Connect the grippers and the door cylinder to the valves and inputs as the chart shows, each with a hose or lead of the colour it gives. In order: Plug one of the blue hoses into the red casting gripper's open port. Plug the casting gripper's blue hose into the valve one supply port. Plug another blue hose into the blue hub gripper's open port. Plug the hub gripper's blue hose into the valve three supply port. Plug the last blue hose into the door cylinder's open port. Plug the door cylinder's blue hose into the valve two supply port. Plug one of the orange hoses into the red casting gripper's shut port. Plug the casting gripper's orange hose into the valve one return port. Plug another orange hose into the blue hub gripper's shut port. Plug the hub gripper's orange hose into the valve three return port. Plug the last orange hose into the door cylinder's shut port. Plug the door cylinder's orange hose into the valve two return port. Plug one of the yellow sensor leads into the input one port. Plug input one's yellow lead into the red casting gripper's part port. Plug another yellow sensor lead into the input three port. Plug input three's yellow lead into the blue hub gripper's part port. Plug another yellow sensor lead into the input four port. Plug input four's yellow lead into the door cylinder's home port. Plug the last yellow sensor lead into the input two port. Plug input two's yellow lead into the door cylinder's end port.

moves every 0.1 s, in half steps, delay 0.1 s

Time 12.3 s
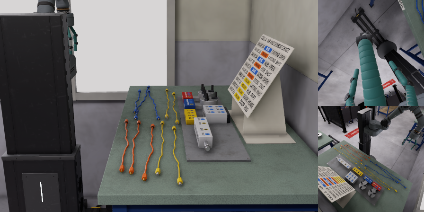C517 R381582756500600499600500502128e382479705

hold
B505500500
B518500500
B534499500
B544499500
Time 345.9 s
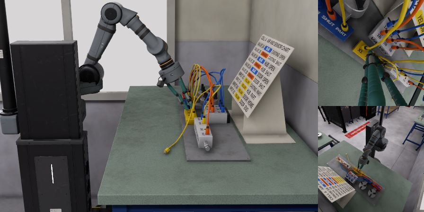C517 R532628675547588496588453501019e451527683

hold
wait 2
R497516500
R497526500
R497528500
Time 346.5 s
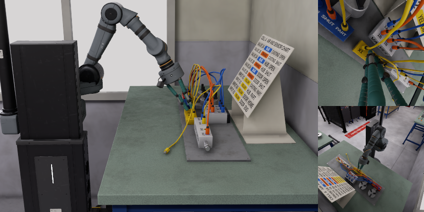C517 R532629675548588496588452501019e451527683

R497530500
R497524500501500504500
R496524501
hold
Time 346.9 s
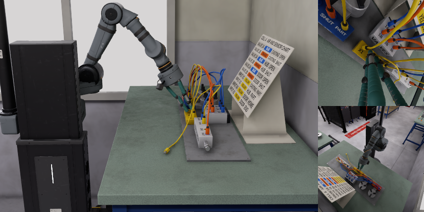C517 R532631675550587496587450501019e452527682

hold
R498512501
R498502501
R498498501
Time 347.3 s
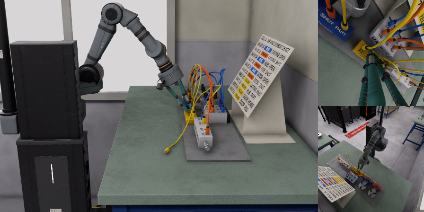C517 R532631675548588496588452501019e452527682

R498496501
hold
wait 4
R498498501
R498500501500500500510
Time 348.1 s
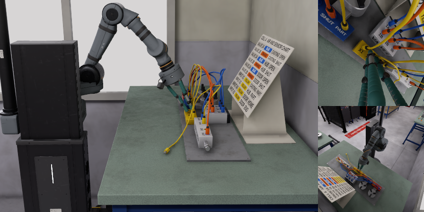C517 R532631675547588496588453501019e452527682

hold
hold
hold
hold
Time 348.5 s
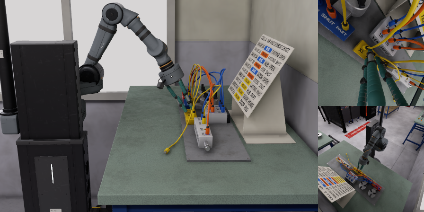C517 R532630675547588496588453501029e452527682

hold
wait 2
R477490499
R455476496
R437460485496496505500
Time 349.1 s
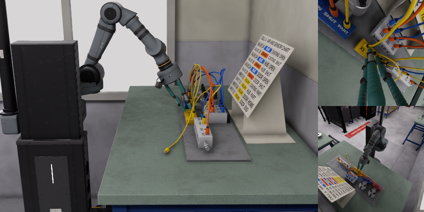C517 R529629675547588496588453501029e450526682

R431452474491490514500
R444454464487486522500
R461458457483484527523
R473462450481484529500
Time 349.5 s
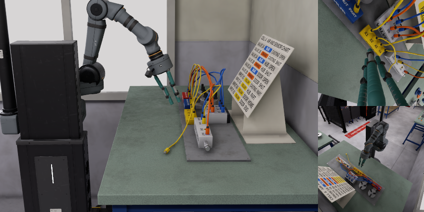C517 R516619669538592493592463511029e437522682

R480466445481482529500
R485474439482482530500
R490480435482482530500
R491484434481482529500
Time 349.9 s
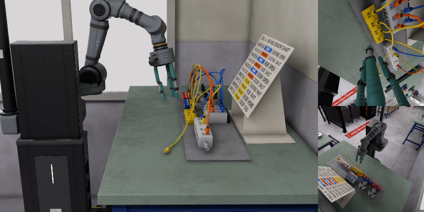C517 R511611655516597483595490530052e443523676

R494488435481482529500
R497492435481482529500
R499494434480482527500
R499496434480484527500
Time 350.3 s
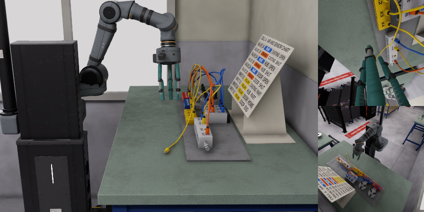C517 R510609643501596472590511542052e451525673

R499498434481484529500
R501500434481482529500
R503500436480482527500
R501500437482482526500
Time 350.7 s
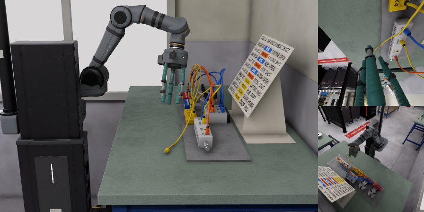C517 R510609628485590458579536550052e463529668

R500502436483482527500
R500506436481482529500
R501512437480482527500
R499518441480482527500
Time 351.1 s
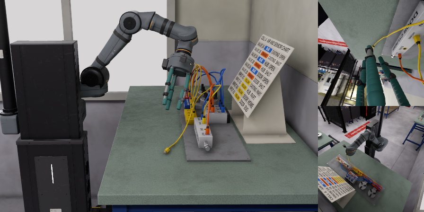C517 R510610614474579444561558554052e472535664

R499524444482482526500
R500532446482482526500
R500538450481482529500
R501546457481480529500
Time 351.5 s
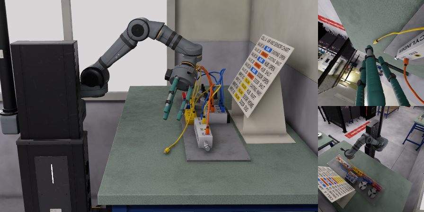C517 R510616601467564430539576551052e480542662

R500552463482482526500
R498558467485486521500
R498560470491488514500
R498552474495494506500
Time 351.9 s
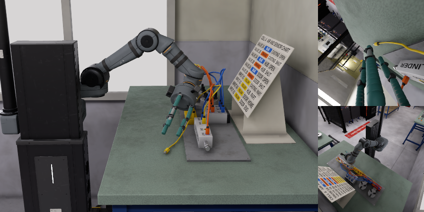C517 R510630592466548419517588545052e491555660

R497538482498498501500
R498520491
hold
hold
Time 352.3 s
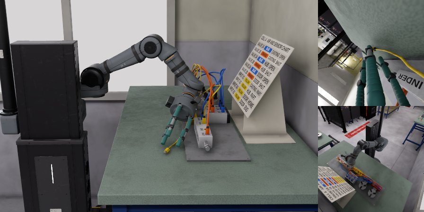C517 R509635590466547418516588544052e493558658

hold
hold
R500506497500496500476
R500512493498494501500
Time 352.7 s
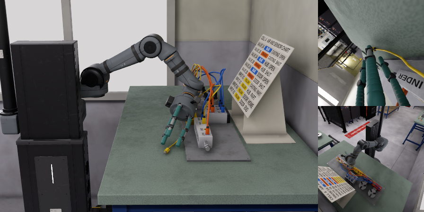C517 R509635590467547418515588544052e493558658

R495516489
R489520485
R487520485
R489514488
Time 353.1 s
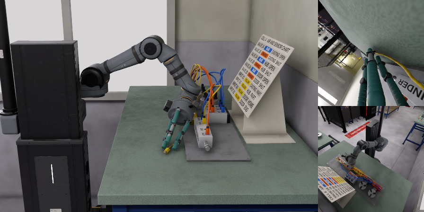C517 R507639587468546417514589544028e493559657

R494508495
R495506496
hold
hold
hold
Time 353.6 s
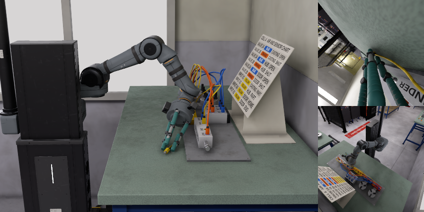C517 R507639587469546417514589544028e493560656

R499506498
R500506500501500502472
hold
R500508500
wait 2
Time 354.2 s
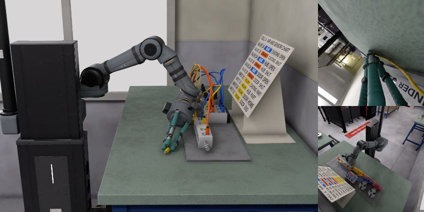C517 R507640587469546417514589544020e493560656

hold
hold
hold
hold
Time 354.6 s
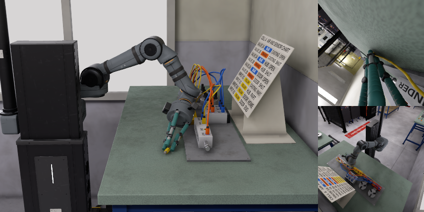C517 R507640587469546417514589544019e493560656

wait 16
R500482503
R502462506502502499500
R512446516506506491500
R519442523510512483500
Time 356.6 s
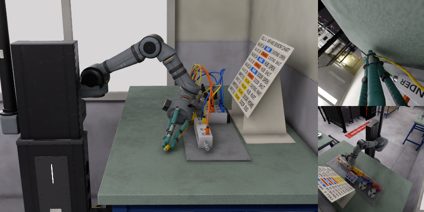C517 R508635588469547418516588545019e490555657

R520450520513516478500
R514464512514520475500
R512474509515520474500
R513476511515520474500
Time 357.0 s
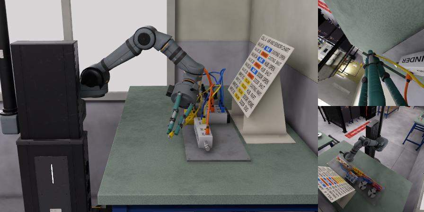C517 R512625592468561427537579550019e485548656

R512476513515520474500
R511478512514518472500
R511480512514520472500
R512482513517520473500
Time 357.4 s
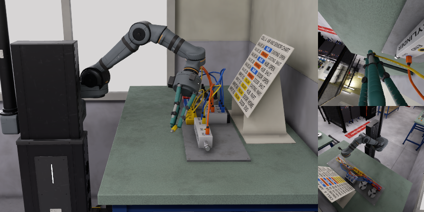C517 R514620594472575439559563550019e481543653

R512484513517518473500
R511482512515518474500
R509482513515520474500
R511486515515520474500
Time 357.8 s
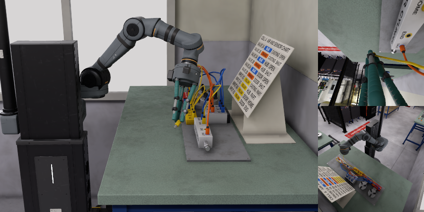C517 R517615597481586453578543546019e476538650

R511488515514520472500
R509488513514520472500
R508488514517518473500
R508488514517518473500
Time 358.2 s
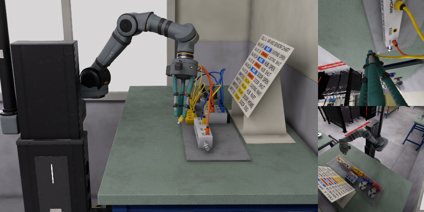C517 R519613600493593465591520537019e469534649

R511490515515520474500
R511490515515520474500
R511492515515518474500
R511494515514518472500
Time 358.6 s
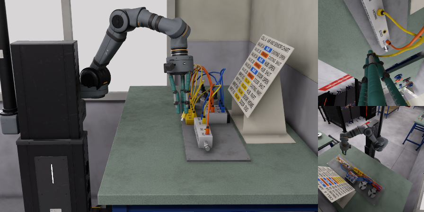C517 R521611603507597475597500525019e464531649

R512496513514518472500
R514498512515520474500
R514500509517520473500
R518502507517518473500
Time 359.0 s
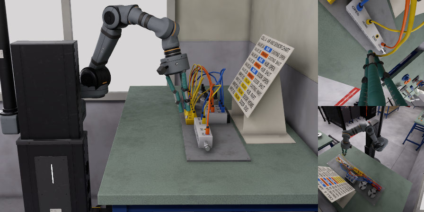C517 R525610606526595484597475507019e456528650

R522508506514518472500
R531514505514518475500
R546522501510512483500
R556528499506506491500
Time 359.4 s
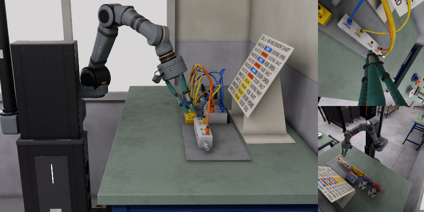C517 R530612607542590490590457490019e456528649

R552528499
R537520500
R518510501
R504502502499500498500
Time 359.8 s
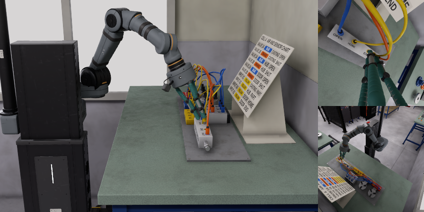C517 R540618607544589491588455488019e462532646

hold
R500500500
hold
hold
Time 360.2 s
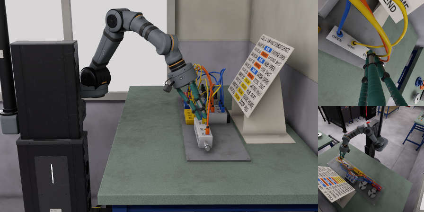C517 R540618607545589490588454488019e462531647

hold
hold
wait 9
R500510500500500497500
R497518500499500496500
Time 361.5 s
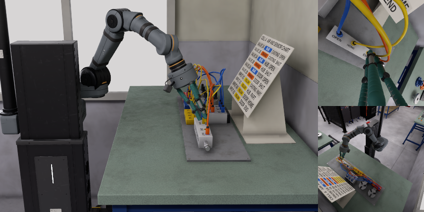C517 R540618607545589490588454488019e462532646

R497518500
R500516500
R500518500
R500518500
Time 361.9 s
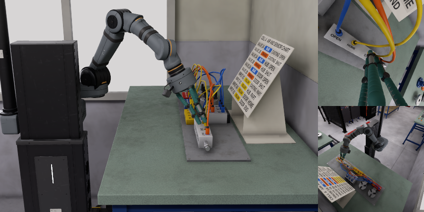C517 R540623607546588490587453488019e462532646

hold
R500506500
hold
hold
hold
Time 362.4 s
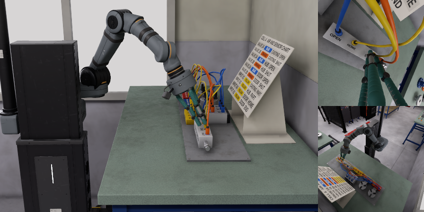C517 R540623607547588490587452488019e462532646

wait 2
R500516500
R498526501
R498528501
R498530501
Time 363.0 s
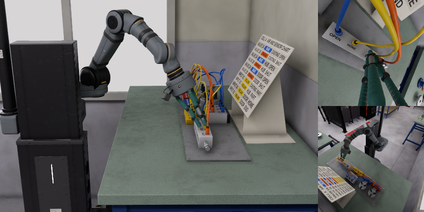C517 R540625607548587489586451488019e462533646

R500526500
R498524501
hold
R498522501
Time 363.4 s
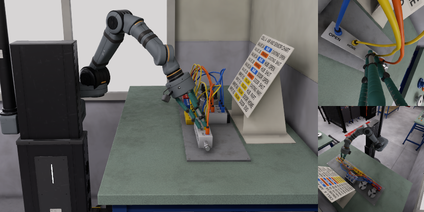C517 R540626607549587489586450488019e463533646

R498512501
R498502501
R498498501
R500496500
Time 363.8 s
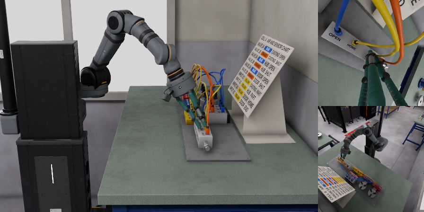C517 R540626607547588489587452488019e463533646

hold
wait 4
R498498501
R498500501500500500510
hold
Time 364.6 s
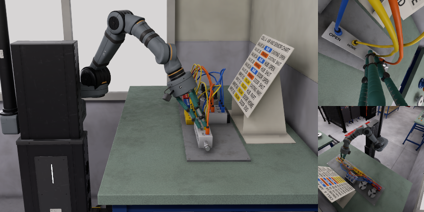C517 R540625607546588490587453488019e463533646

hold
hold
hold
hold
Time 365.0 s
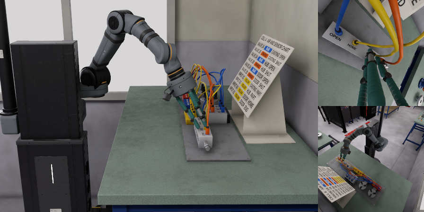C517 R540625607546588490587453488029e463533646

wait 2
R480492500
R457478499
R437462499
R426450500
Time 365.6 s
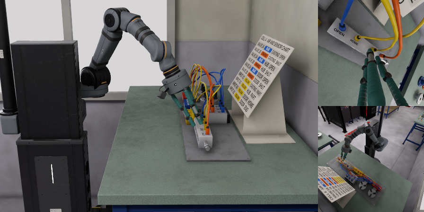C517 R534622607546588490587453488029e459531647

R420442499
R418438500501500502540
R421436501501500502540
R426436500501500502540
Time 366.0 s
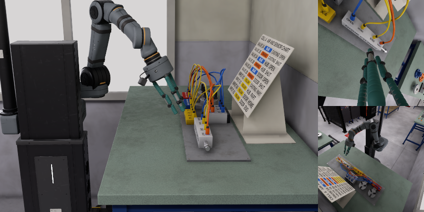C517 R516609607547588489587452488032e445524654

R437444499
R452456498
R473476500
R492492499
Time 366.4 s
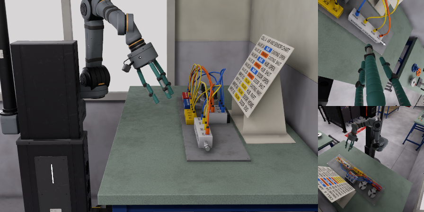C517 R504597607547587489587452488066e434521661

hold
hold
hold
hold
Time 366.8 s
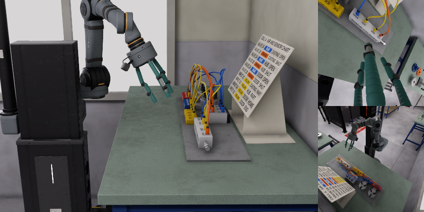C517 R504597607547588490587452488070e434521661

hold
hold
hold
hold
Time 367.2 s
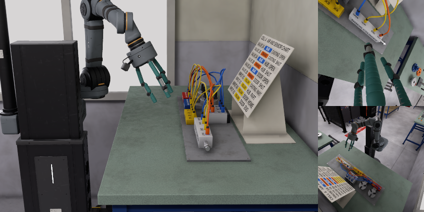C517 R504597607547588490587452488070e434521661

hold
hold
hold
hold
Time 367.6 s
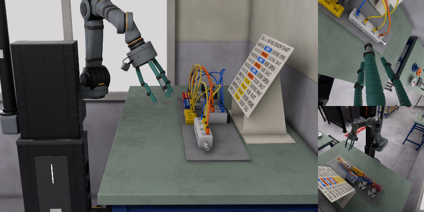C517 R504597607547588490587452488070e434521661

done
